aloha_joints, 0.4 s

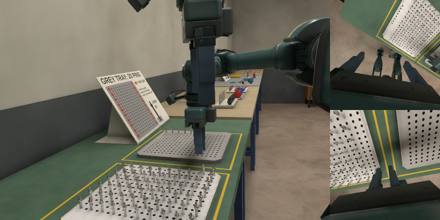R joints 85 48 -89 121 -94 89 -88, 380 -164 72, 0 -1 -100, -32 -95 1, 20. L joints 112 37 -84 106 -68 103 -108, 397 126 268, 0 0 -100, 0 -100 0, 110. Torso joints 379. Base. Camera 436 520 319, 5 -98 -19, -100 -4 -7
[1.951, 0.638, -1.473, 1.842, -1.182, 1.792, -1.876, 1.00, 1.488, 0.830, -1.562, 2.105, -1.649, 1.560, -1.539, 0.19, 0.379, 0.000, 0.000, 0.000]

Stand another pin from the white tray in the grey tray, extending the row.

[1.952, 0.638, -1.472, 1.842, -1.181, 1.792, -1.877, 1.00, 1.487, 0.702, -1.585, 2.070, -1.663, 1.543, -1.445, 0.19, 0.379, 0.000, 0.000, 0.000]
